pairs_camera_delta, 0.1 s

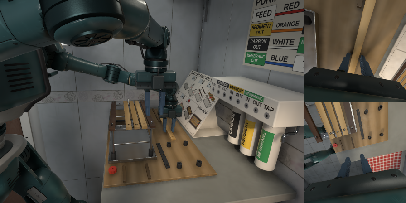R 7 28 554, -2 95 31, 99 -3 17, 30. L 82 138 905, -2 95 31, 98 -4 18, 30. Base. Camera 432, 3 -95 -31

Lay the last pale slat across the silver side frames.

L: position x=+0 y=+6 z=+2 | base forward=+0 left=+0 turn_left=+0.0
